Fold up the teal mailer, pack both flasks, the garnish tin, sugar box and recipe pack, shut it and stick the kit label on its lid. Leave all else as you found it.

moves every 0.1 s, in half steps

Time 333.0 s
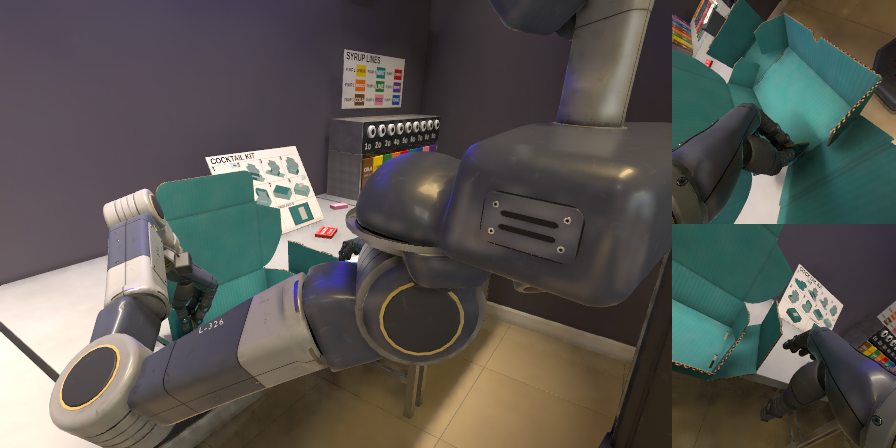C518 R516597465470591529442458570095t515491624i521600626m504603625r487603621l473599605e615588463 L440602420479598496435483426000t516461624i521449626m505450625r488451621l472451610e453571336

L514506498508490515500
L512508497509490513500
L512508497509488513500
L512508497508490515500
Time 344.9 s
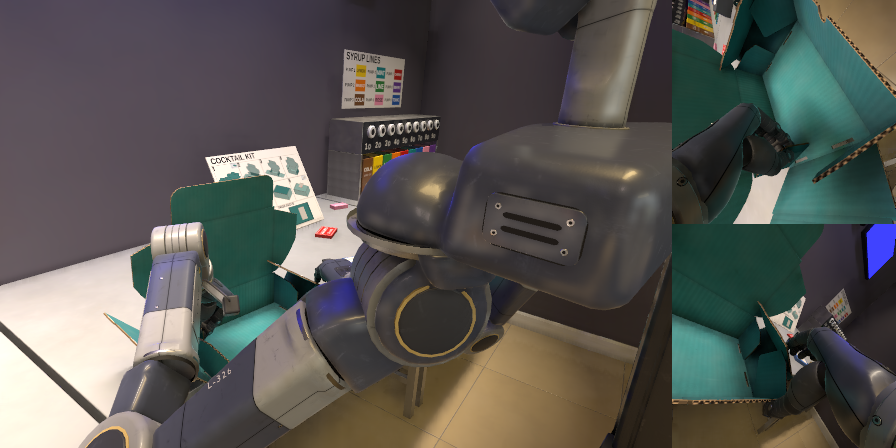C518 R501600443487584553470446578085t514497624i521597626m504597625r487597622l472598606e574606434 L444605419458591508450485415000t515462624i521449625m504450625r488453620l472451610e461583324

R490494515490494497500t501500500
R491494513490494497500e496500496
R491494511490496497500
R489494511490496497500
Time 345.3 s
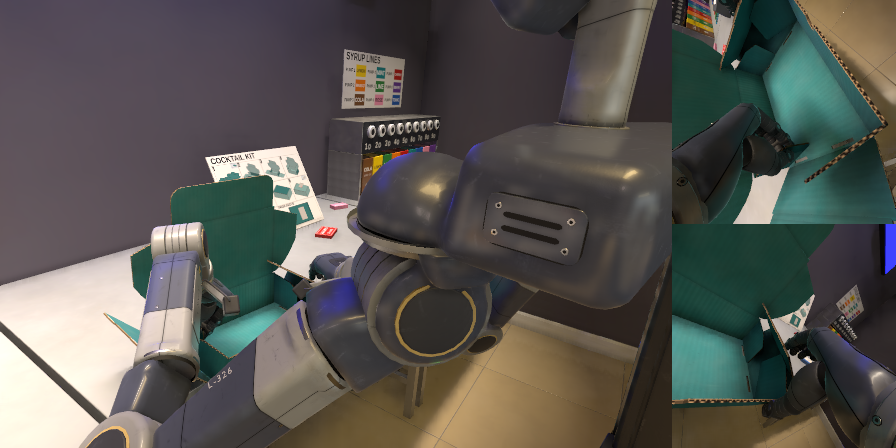C518 R499599446487588546466453581086t515496624i521597626m504597625r487597622l472598606e574606433 L444605419458591508450485415000t515462624i521449625m504450625r488453620l472451610e461583324

R489494513492496497500
R491494513494498497500
R491496511494498499500t501502501
R491496511494498499500
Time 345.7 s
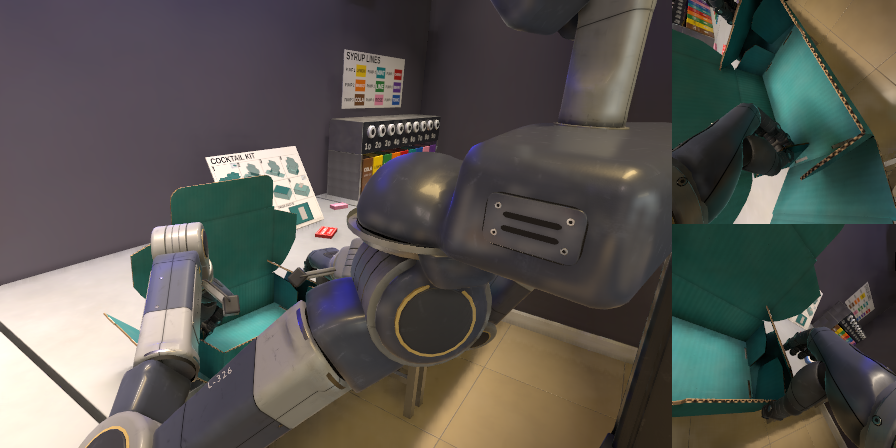C518 R496598448488591541463458583088t514494624i521597626m504597625r487597622l472598606e571605435 L444605419458591508450485415000t515462624i521449625m504450625r488453620l472451610e461583324

R491496511496498498500t501504501
R491498509498498498500t501506501m500499500r500495500l500496502
R493498505498498502500t501510501i500497500m500498500
R498498504t501514502i500494501m500497500 Lt503466483r502505497
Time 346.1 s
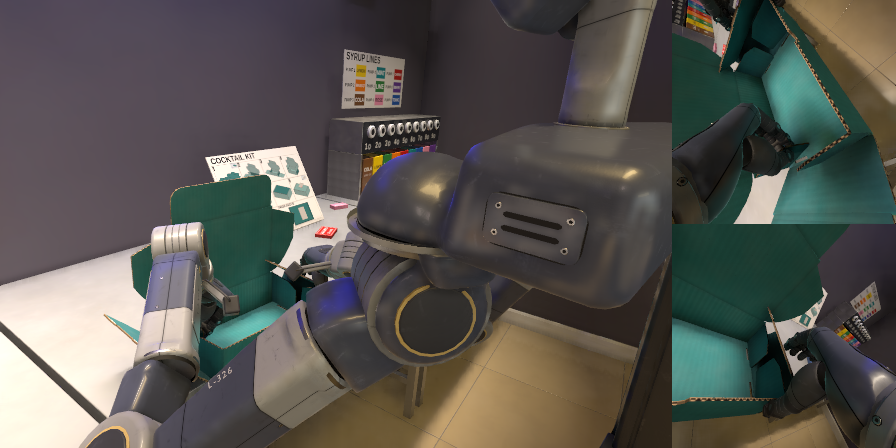C518 R494598450488592539461460583084t514497625i520597626m504596625r487593622l472595607e570604436 L444605419458591508450485415000t515462624i521449625m504450625r488454620l472451610e461583324

Rt502511501
R500500500500498500500t501507501i501496501m500498500r500498500l500499501
Rt500501500i501498500m500499500
Rt500499500i501499500 Lr500504497
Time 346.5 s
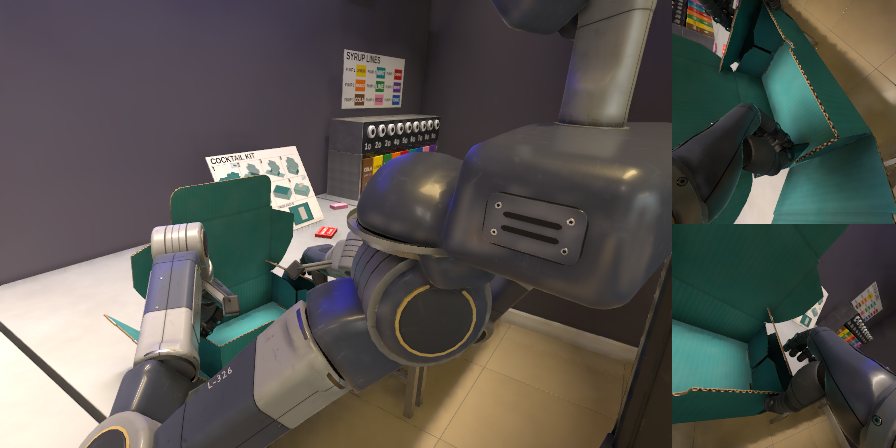C518 R494597450488592538461460583077t515503625i520595626m504593625r488591622l472593608e571604436 L444605419458591508450485414000t515462624i521449625m504450625r489454620l472451610e461583324

Rt500498500i501500500m500501500
Rt500498499
Ri501500500
Rt500499500m500501500
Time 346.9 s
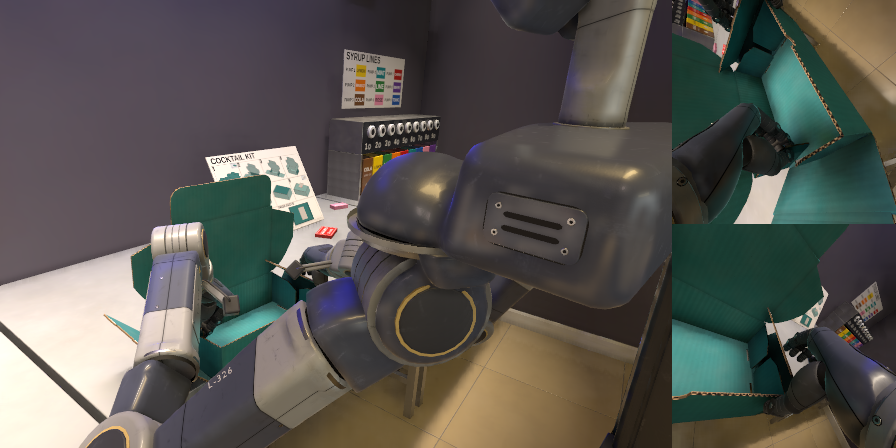C518 R494597450488592538461460583081t514499625i520596626m504594625r488591622l472593608e571604436 L444606419458591508450485414000t515462624i521449625m504450625r488454619l472451610e461583324

Ri501500500
Rt501500500
Lt504466483r500503498
hold
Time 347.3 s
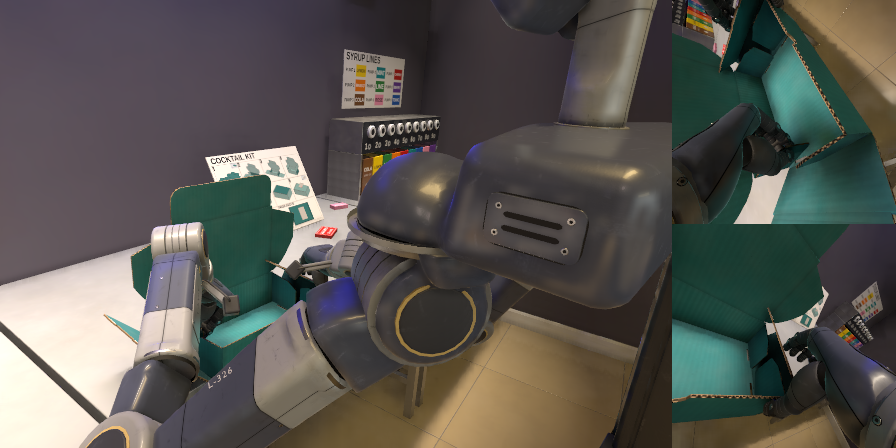C518 R494598450488592538461460583083t513498624i520596626m504595625r488591622l472593608e571604436 L444605419458591508450485414000t515462624i521449625m504450625r488453619l472451610e461583324

R498500504498496498500i501500500
R493498507496490496500t502500500
R491500507495486493500
R492502503495486491500
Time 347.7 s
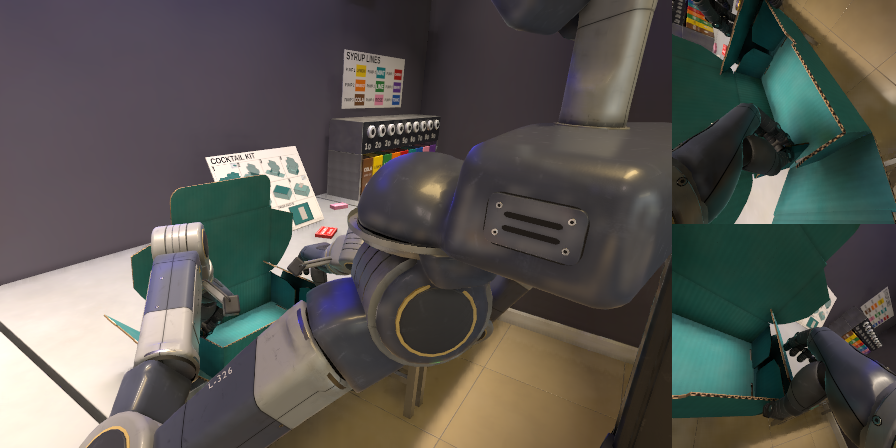C518 R493597451489593535453464581085t514496624i520597625m504595625r488591622l472593608e571603437 L444605419458591508450485414000t515462624i521449625m504451625r488454619l472451610e461583324

R492504501495486491500
R492504499495486491500
R494504499495486491500
R494504499495486491500
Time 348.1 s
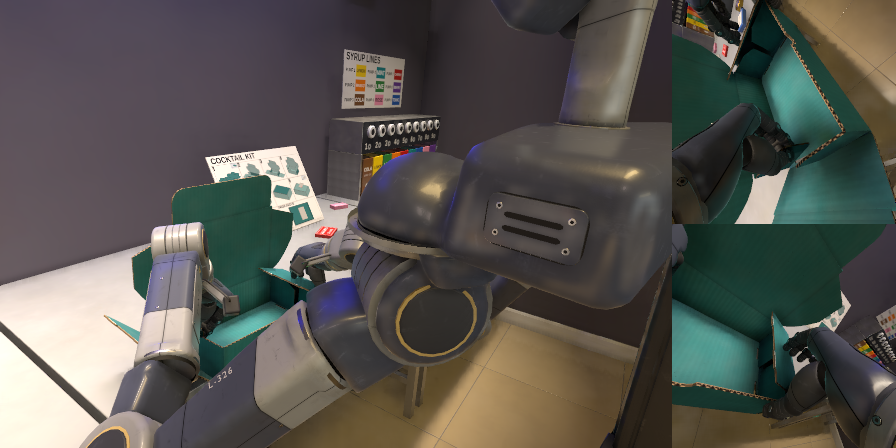C518 R491598450491595531443470576085t514496624i520597626m504595625r488591622l472593608e571603438 L444605419458591508451485414000t515462624i521449625m504451625r488454619l472451610e461583324

R494504499493488491500
R496504500493490493500
R498504500494492495500
R498504500496496498500 Lt504466482r501502499
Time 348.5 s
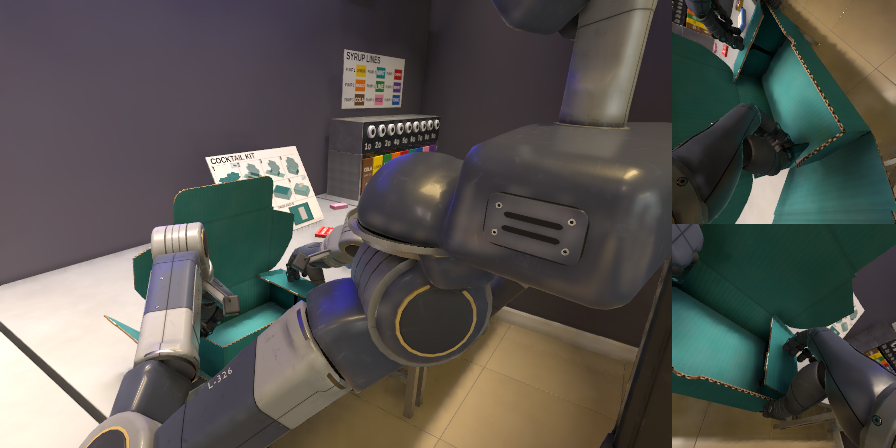C518 R490599450494596526437476573085t514496624i521596626m504595625r488591622l472593608e570602439 L444606419458591508451485414000t515462624i521449625m504451625r488454619l472451610e461583324

hold
R500504500498500498500
hold
hold
L504512500
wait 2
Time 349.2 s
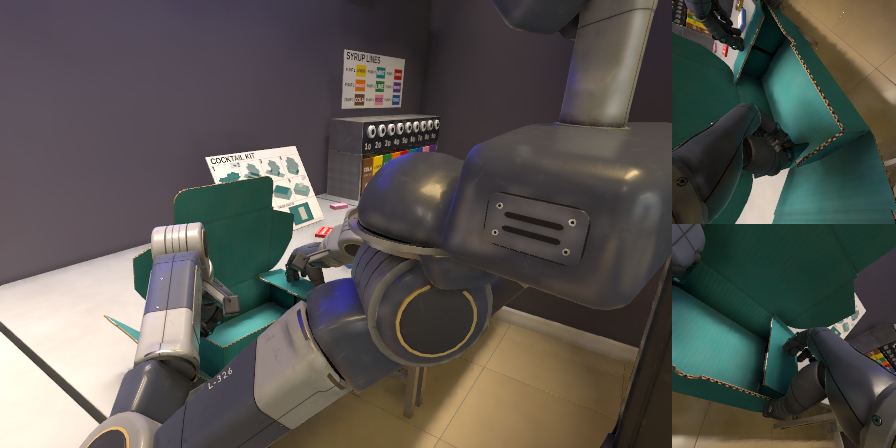C518 R490599450494596526436476573085t514496624i521597626m504595625r488591622l472593608e570602439 L444606419458591508451485414000t515462624i521449626m504451625r488453619l472451610e461583324

R506506505498494498500
R512508505496488496500t501500501i500501500m500502500r500503500l500502499
R515508506496482496500t500496500i500503500m500507500r500510500l500507497
R517506508494478495500t500497500m500505500
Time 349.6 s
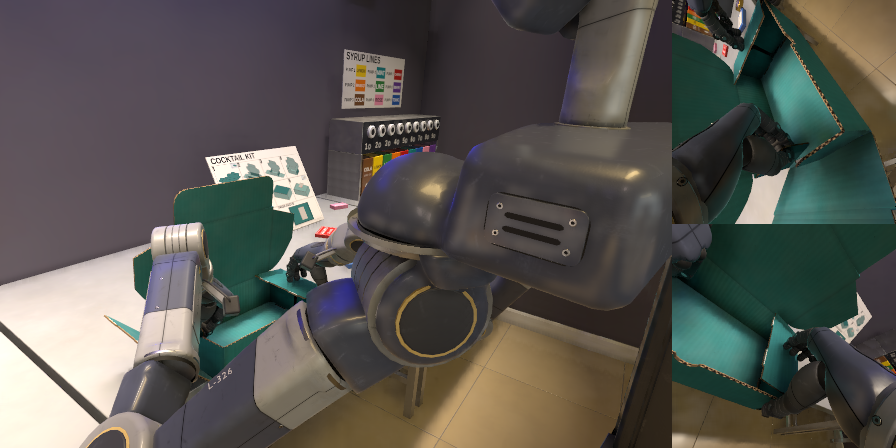C518 R492599450493597525430477568089t515495624i520600625m504597626r487595622l472596607e573603439 L444606419458591508451485414000t515462624i521449626m504450625r488453619l472451610e461583324

R517506512496474496500t500494499i501505499m500508500r500511499l500508496 Lm500504497r500501500
R515506514496470498500i501504499
R513506513496468498500r500504500
R512504515498468498500e536506506
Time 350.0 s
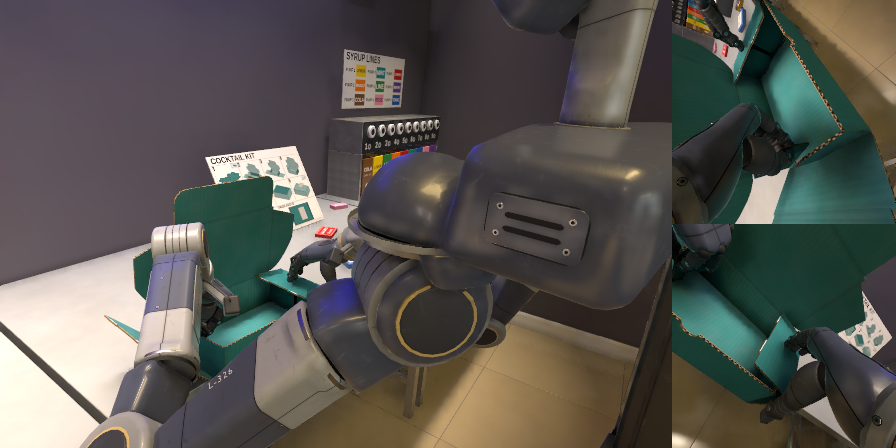C518 R494599452489597521417480551096t515489623i521605624m504605626r487606621l472602603e581606439 L444606419458591508451485414000t515462624i521449626m503450625r488453620l472451610e461583324

R510504517500468500500
R508506517502468502500
R506506517502468502500i500499500
R506506517502468502500i500497501
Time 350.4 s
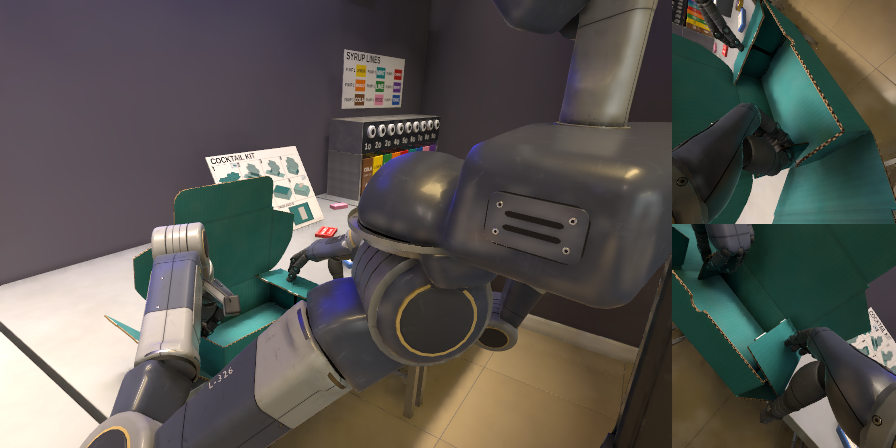C518 R496600456482597519407477529096t515489623i521606624m504605625r487606622l472602603e588607439 L444606419458591508451485414000t515462624i521449626m503450625r488453620l472451610e461583324

R504508517502468504500i500495502
R504510519501468508500t500502501i500492503m500498500r500498500l500499500
R502510518501468510500i500490503m500497500
R498512516501468510500t500503501m500496500r500497500l500498501
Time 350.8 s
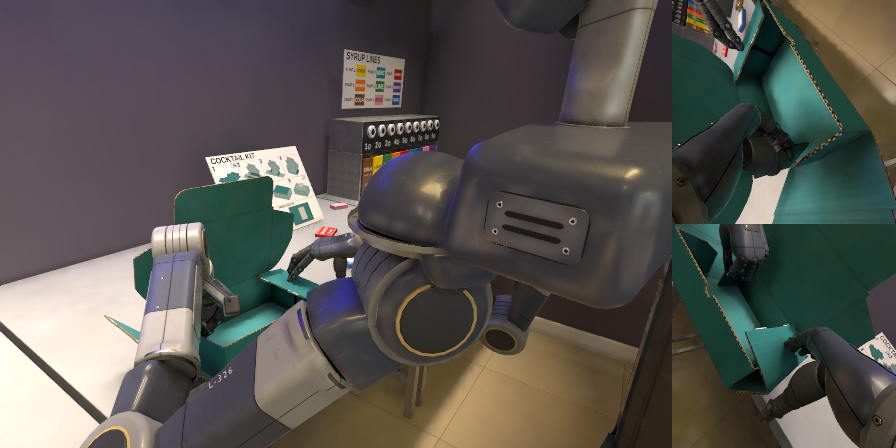C518 R495600459472595515405471506096t515490624i521603625m504604625r487604622l473599605e593608438 L444606419458591508451485414000t515462624i521449626m503450625r488453620l472451610e461583324

R496512516501468512500t500504501i500496501m500499500r500496500 Lm501503499r501502499
R494510515499468512500t500508502i501495501m500499500r500494500l499499500
R492510515499470512500t500511502i501494501m500498500
R490510515499470512500t500506501i501495501m500499500r500496500
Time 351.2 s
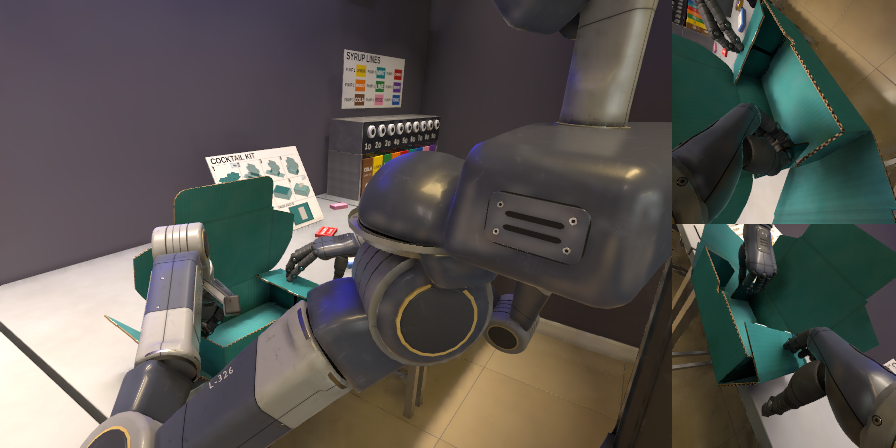C518 R494601462459591507410461484087t515498626i520599626m504601625r488598622l473595607e596608439 L444606419458591508451485414000t515462624i521449626m504450625r489453620l472451610e461583324

R491510513497470514500t500506501i500495501m500498500l500501499
R489512511495470513500t500501500i500497500m500499500r500498500
R487510509494470515500t500503500i500496500m500498500
R487510509494470515500t500499500i501498500m500499500l499503499
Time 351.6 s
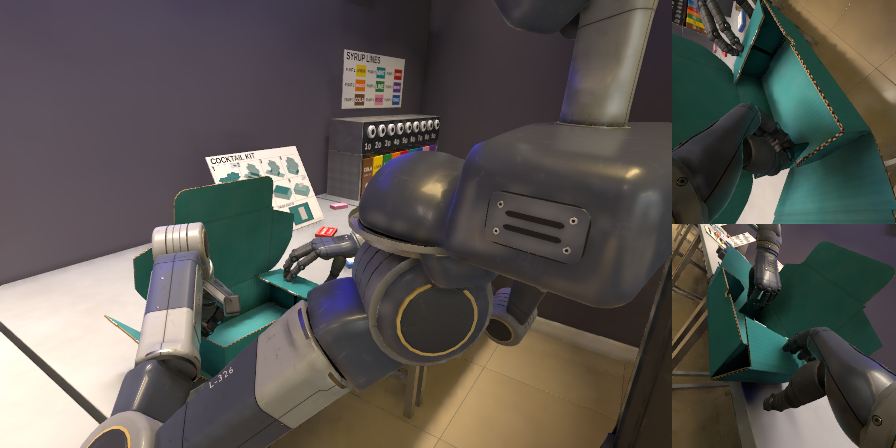C518 R491602464448585493421449466079t515503626i520595626m504600625r488596622l473593608e595606443 L444606419458591508451485414000t515462624i521449626m504450625r489453620l472451610e461583324

R487508507494470515500t500503500i501497500m500498500r500498500l499502499
R487506505492472517500t500500499i501499500m500499500
R488506503492474517500t500504500i500498500m500498500
R488504501492476515500t500500499i500499500r500498500l500499501
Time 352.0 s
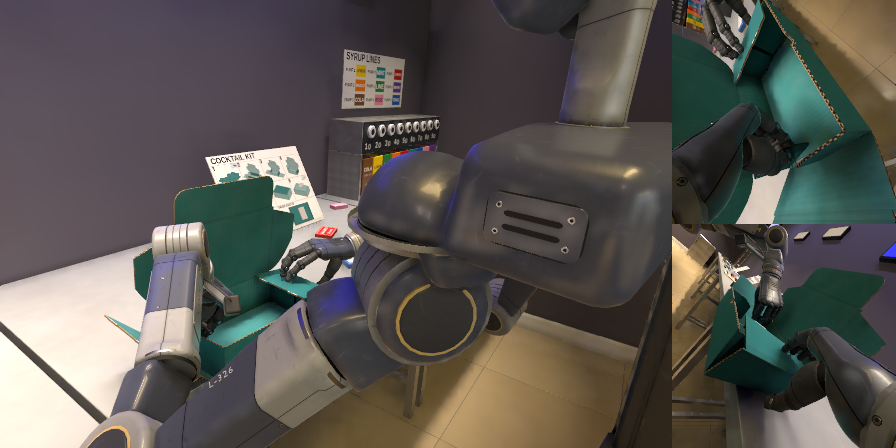C518 R488603465441577477437437454075t515505626i521592626m504598625r488594622l473595607e591603448 L444606419458591508451485414000t515462624i521449626m504450625r489453619l472451610e461583324

R490502501491478513500r500498500
R492502501491482511500i500499500m500499500r500498500l500498501
R496502500495490508500t500501500i500498500m500498500r500498500l500498501
Ri500498500m500497500r500498500l500498501
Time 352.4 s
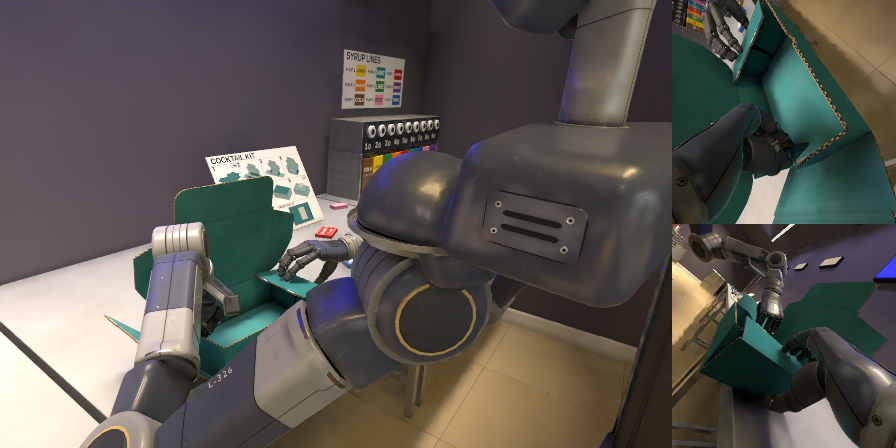C518 R486603464438570465449430451073t515505625i521591626m504596625r488591622l472593608e587600451 L444606419458591508451485414000t515462624i521449626m504450625r489453619l472451610e461583324

Rt500503500i500498500r500498500
Rt500504500i500497500m500498500r500498500l500498501 Lt505466482m500504498r500501500
R500500500t500501500i500498500r500498500
Rt500501500i500497500m500498500r500498500l500498501
Rt500501499m500498500r500498500
hold
Rt500502500i500496500m500498500r500498500l500498500
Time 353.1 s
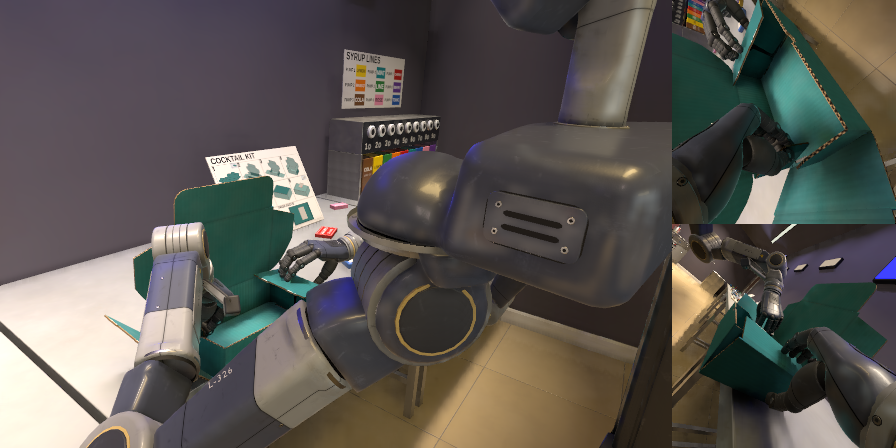C518 R486603464438570465449430451065t515510625i521589626m504592625r488587622l473588610e586600451 L444606419458591508451485414000t515462624i521449626m504450625r488453620l472451610e461583324

Rt500503500i500495500m500496500r500496500l500497500
Rt500503500i500494500l500498499
Rt500503500i500494500m500497500r500497500l499500499
Rt500503500i500493500m500497500r500497500l499500498
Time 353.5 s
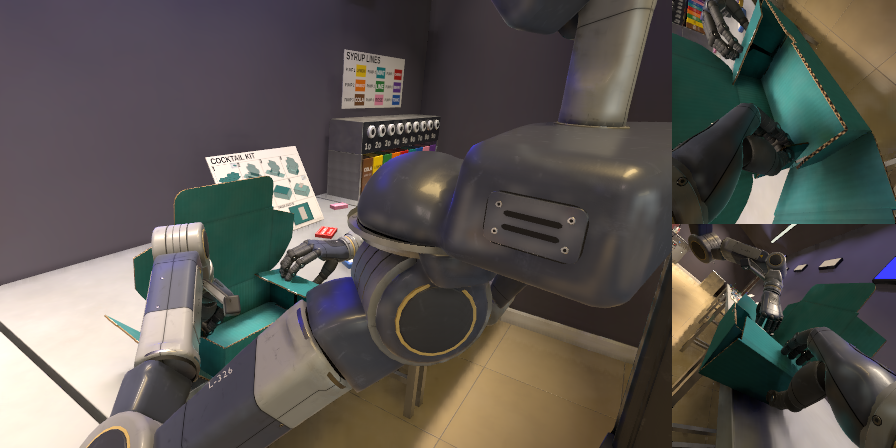C518 R486603464438570465449430451059t515513625i521587626m504588625r488583622l473582611e587600451 L444606419458591508451485414000t515462624i521449626m504450625r488453620l472451610e461583324

Rt500503500i500493500m500497500r500497500
Rt500503499i500492500m500497500r500497500l499499498
Rt500503499r500497500
Rm500498500l500499500
hold
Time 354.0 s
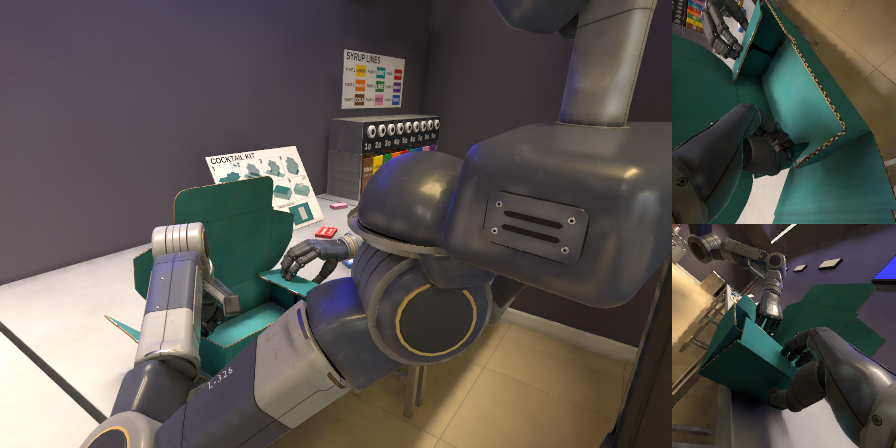C518 R486602464438570465449429451052t515518624i521585626m504584625r488579622l472581609e586600451 L444606419458591508451485414000t515462624i521449626m504450625r488453620l472451610e461583324

Rt500495501i501495500m500496500r500502500l500502500
Ri501494500m500496500
Rt500496500m500495499
R500504498500498498500i500493499
R496504496498488498500i500493499m500495499
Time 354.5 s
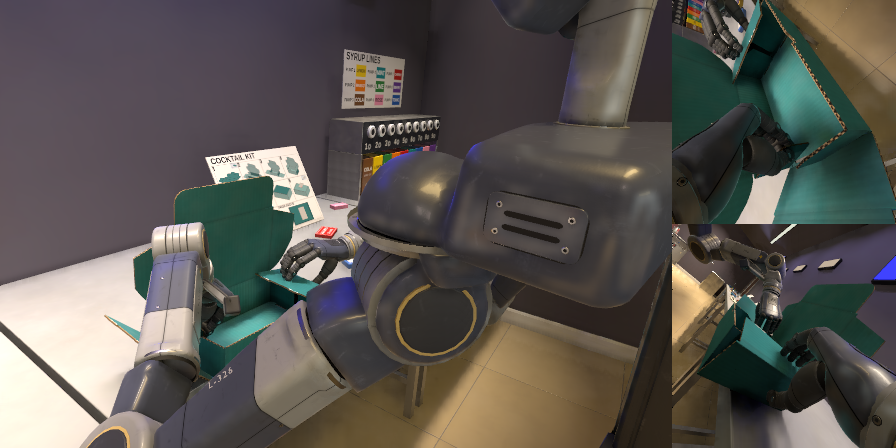C518 R486602464438570464449429451055t515513624i521584625m504583625r488581622l472583609e586600451 L444606419458591508451485414000t515462624i521449626m504450625r488453620l472451610e461583324

R491504493498480496500i500492500m500495500
R489504489498484498500
R491504487
R493502487500496496500e497494508
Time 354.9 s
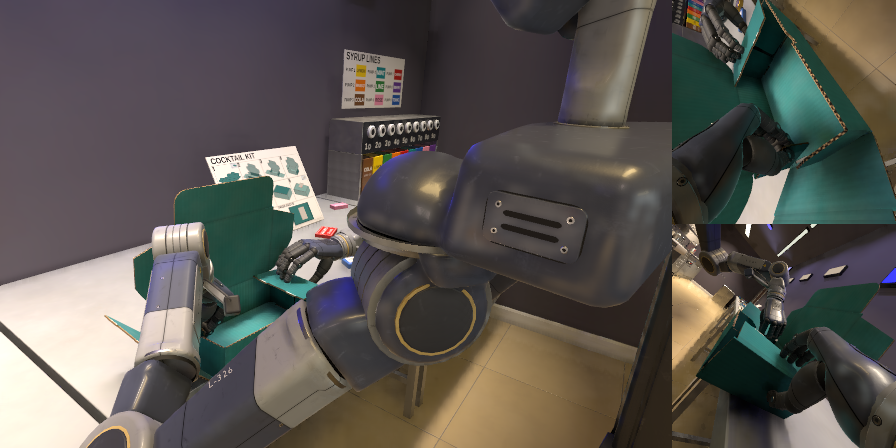C518 R484602463442569457454428448052t515513624i521580626m504579625r488581622l472583609e582596454 L444606419458591508451485414000t515462624i521449626m504450625r488453620l472451610e461583324

R491502487501496494500
R490504485503496494500
R488506483505498494500m500501500 L502512498
R488508483507498493500t500502500i501500499
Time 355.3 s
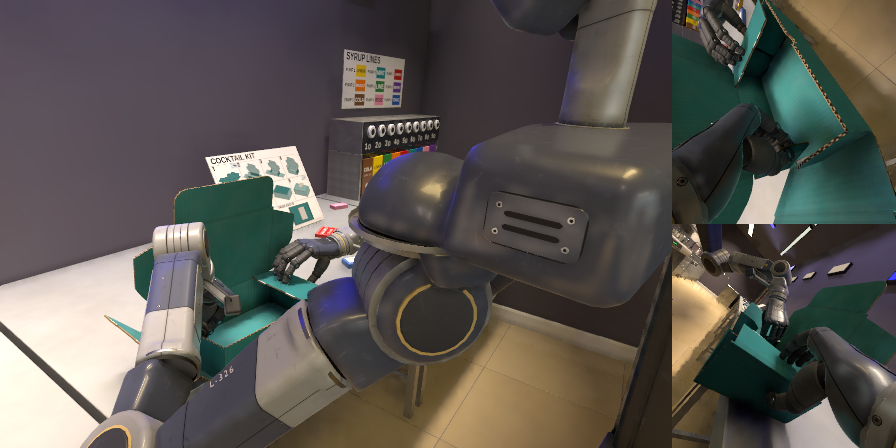C518 R483602461445571457452431446053t515510624i521577625m504578625r488581622l472583609e581595456 L444606419458590508451485414000t515462624i521449626m504451625r489454620l472451610e461583324

R488510483509498489500m500502500
R488512483514496483500t500505500i501501500m500502500
R486514482516494480500
R486516480519494476500t500507501i501500501m500501501
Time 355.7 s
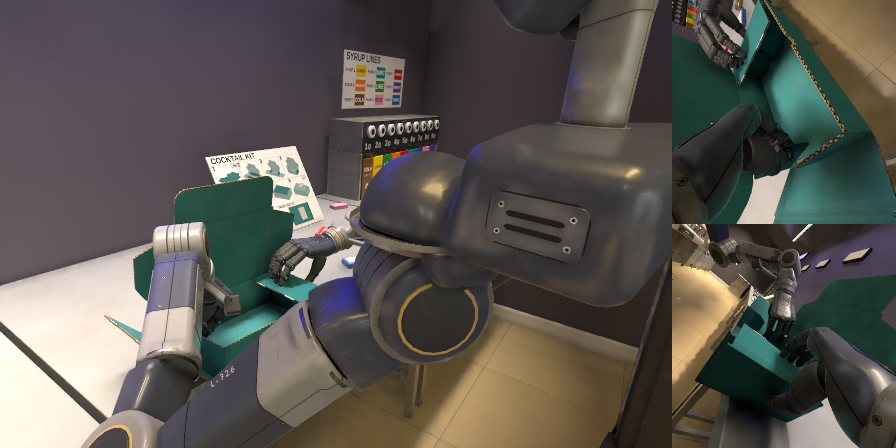C518 R482602460453580462447440440058t515508624i521581625m504581625r488581622l472583609e580592458 L444605419458590508451485414000t515462624i521449626m504451625r489453620l472451610e461583324

R486520480521496474500i500497501m500499501r500494500l500494500 L502514498
R488522481521496476500t500511499i500495500m500497500
R490524485518496478500t501510499
R493522489514496483500
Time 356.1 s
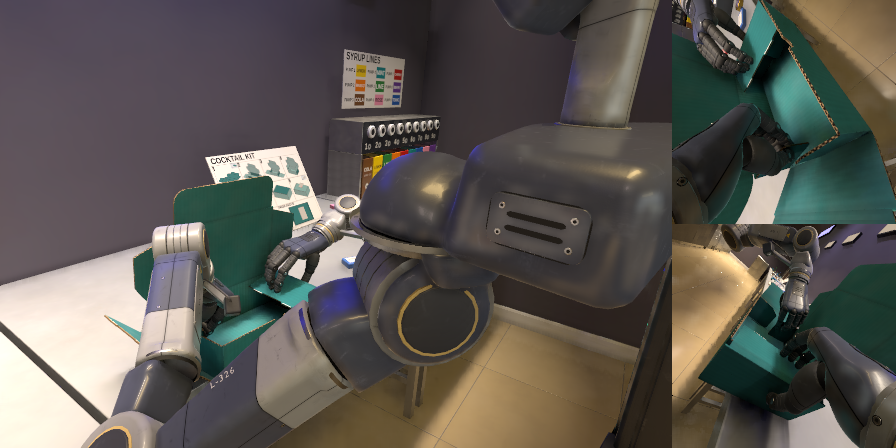C518 R480603458466590473440457432057t515510624i521582625m503583625r488577622l472577609e577588461 L444605419458590508451485414000t515462624i521449626m504450625r488453620l472451610e461583324

R497518492507498491500t501508500
R499518494
hold
L502512498
hold
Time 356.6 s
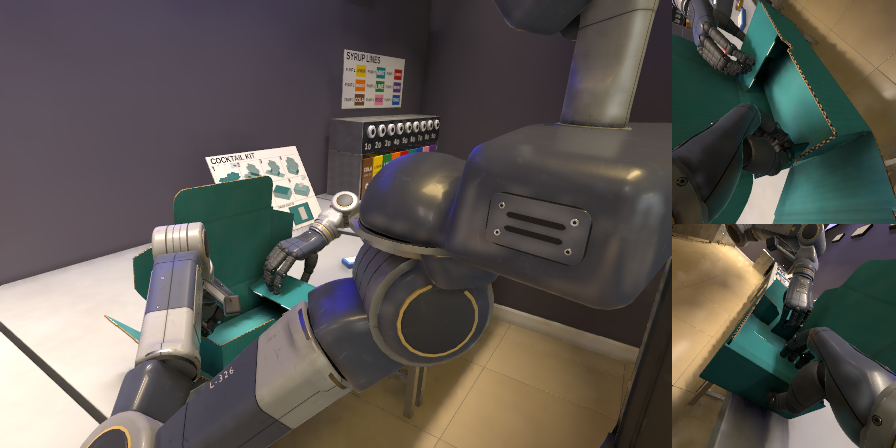C518 R480603458468591475440460431057t515510624i521581625m503583625r488576622l472577609e576587462 L444605419458590508451485414000t515462624i521449626m504450625r488453620l472451610e461583324

hold
R500516496496500502500
R500514498491500507500
R500510498489500511500
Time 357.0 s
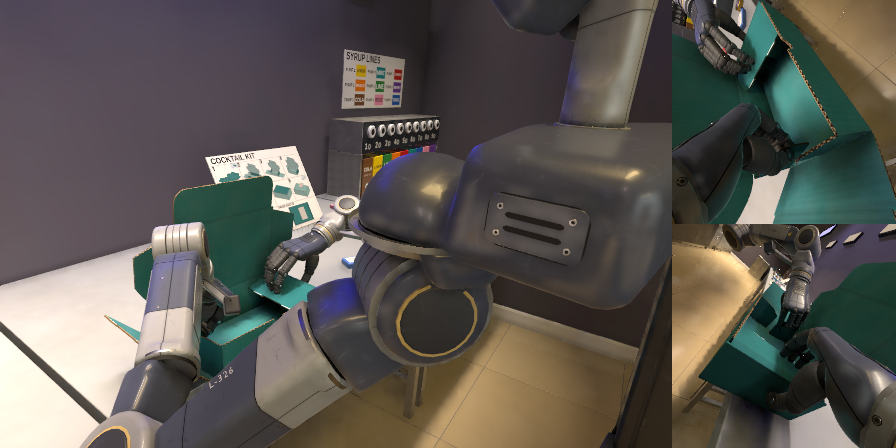C518 R480604458464589471442454433056t515510624i521581625m504582625r488576622l472577609e577588461 L444605419458591508451485414000t515462624i521449626m504450625r488453620l472451610e461583324

R500506498487500511500
R498504496489500509500
R497502494491500507500m500499500
R495504491e502502498
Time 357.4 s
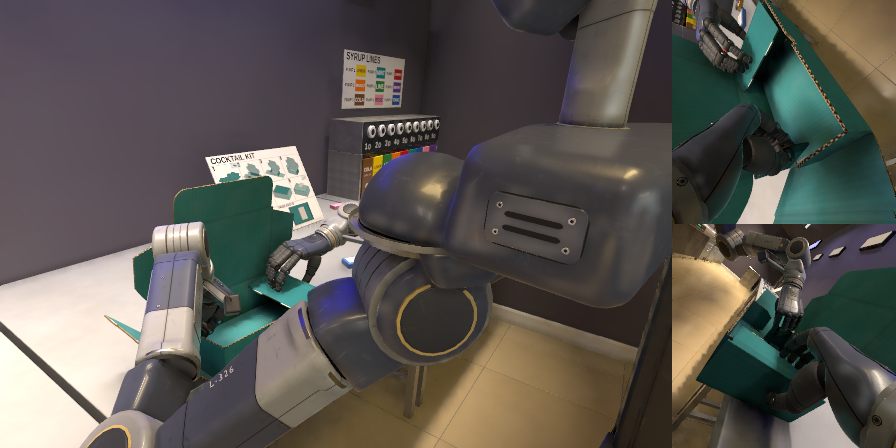C518 R480603459459584465444446437055t515510624i521580625m504580625r488575622l472577609e578590459 L444605419458591508451485414000t515462624i521449626m504451625r488453620l472451610e461583324

R495504489i499497500m500499500 Lm501503499
R495504489t501508500i499498500
R493504489t501507500
Ri500499500m500501500
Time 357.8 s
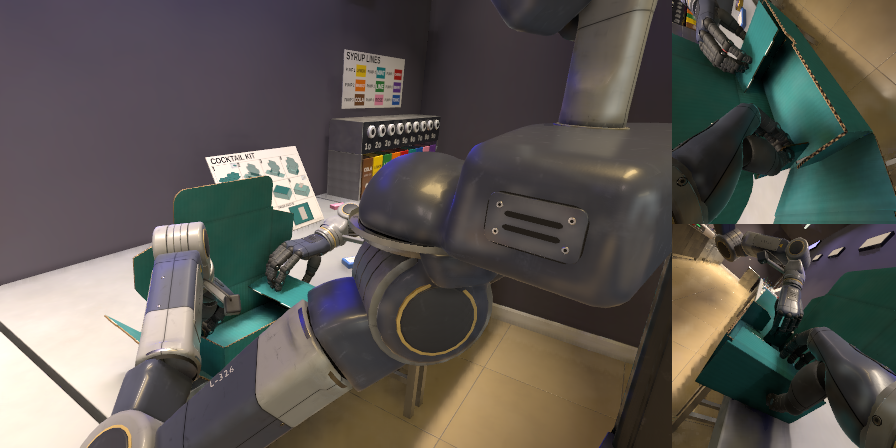C518 R480603458459584465444446437056t515508624i521579625m504579625r488575622l472577609e578590460 L444605419458590508451485414000t515462624i521449626m505450625r488453620l472451610e461583324

Rt501507500
R495506489t501508500
Rt501509500m500499500
Rt501511500i500499500
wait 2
R495504489504498498500t501510500
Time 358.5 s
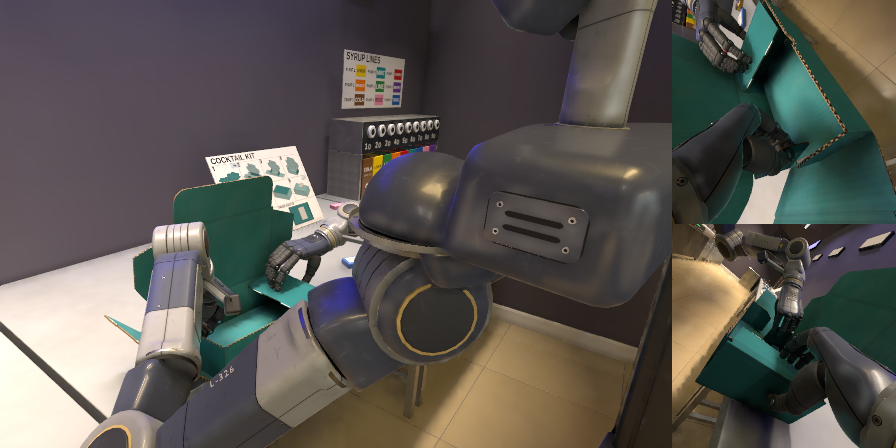C518 R480603458459584465444447437056t514508624i521579625m504579625r488575622l472577609e578590460 L444605419458590508451485414000t515462624i521449626m505450625r488453620l472451610e461583324

R495504487509498495500
R495506487509498491500t501509500
R495508489509498489500
R493510489511498487500t502508500
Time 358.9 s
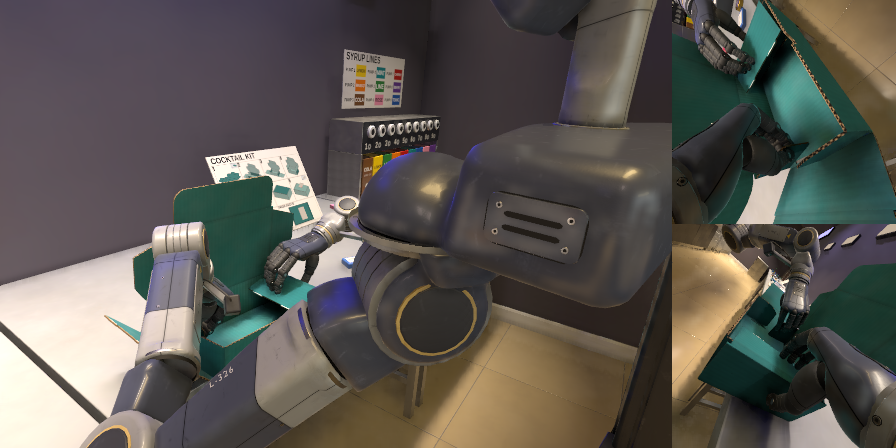C518 R480604458465589472441456432055t514509624i521578625m504580625r488575622l472577609e577588461 L444605419458590508451485414000t515462624i521449626m505450625r488453620l472451610e461583324

R493510489511498487500t502507500i500501500
R495510491507498491500m500500501
Rt501506500
hold
Rm500499500
Rt501508500i500499501
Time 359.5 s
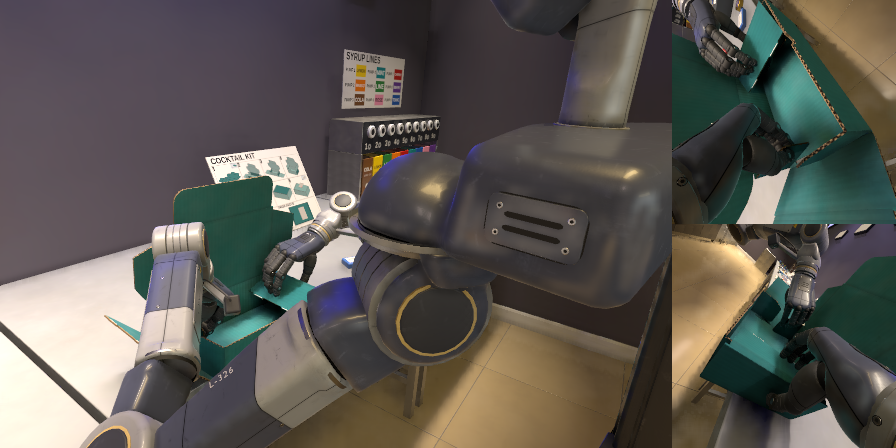C518 R480604458470592475439461430056t515509624i521579625m504581625r488575622l472577609e576586462 L444605419458590508451485414000t515462624i521449626m505450625r488453620l472451610e461583324

R501510494503498494500t501510500m500498500
R502512496503498490500i500498500
R500514496507500489500t501508500r500499500
R501514494509500489500m501497499
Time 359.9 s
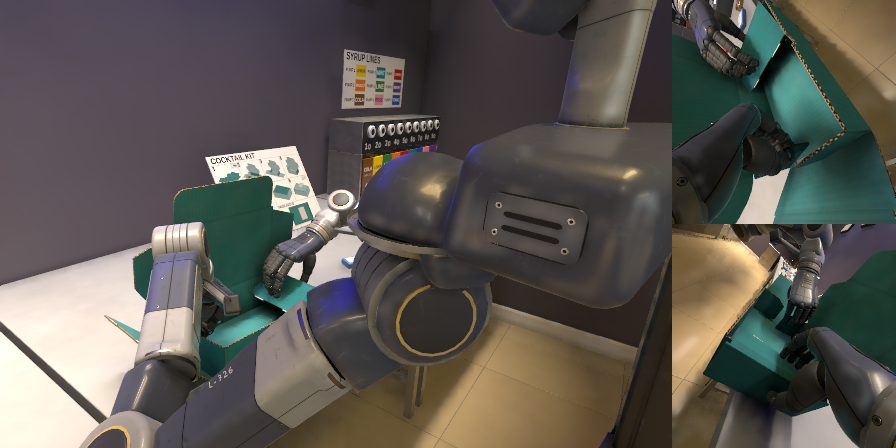C518 R480605458474594478438466429052t514513624i521579625m503580625r488575622l472577609e575585463 L444605419458591508451485414000t515462624i521449626m505450625r488453620l472451610e461583324

R501512494511500489500
R500512496511500487500
R502512496511500489500t502506500i500496500m500496500r500498500l501498500
R502512498511500489500
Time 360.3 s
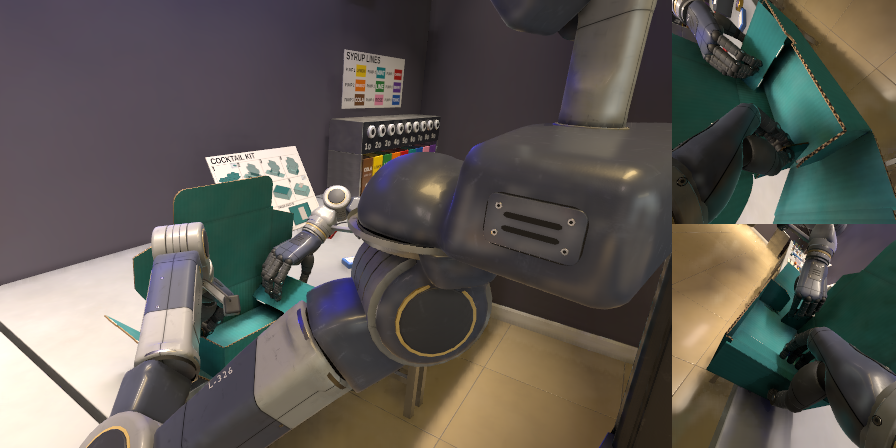C518 R480606458481597486435477427047t515515624i521578625m504578625r488575622l472576609e574583464 L444605419458591508451485414000t515462624i521449626m505450625r488453620l472451610e461583324

R502510498509500489500t501506499i501496500r500498500l500497500
R502510498509500489500r500498500
R504510500509500489500t501505500i500496500m500496500r500497500l500498500
R504508500509500489500i500496500l500498500
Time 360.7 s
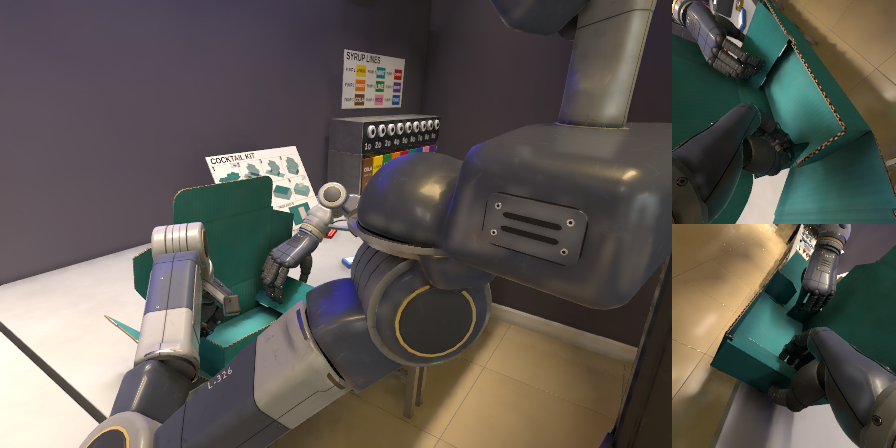C518 R481607459488599493434487426041t515520624i521575625m504575625r488572622l472574609e572581465 L444605419458591508451485414000t515462624i521449626m505450625r488453620l472451610e461583324

R504506500509500489500t501504500i500496500m500496500l500497500
R504506500511502489500t501505499i500495499m500496499r500497500l500497500e495484508
R504506500511502491500t500505499m500496499l500497500
R506504503509502491500i500496500
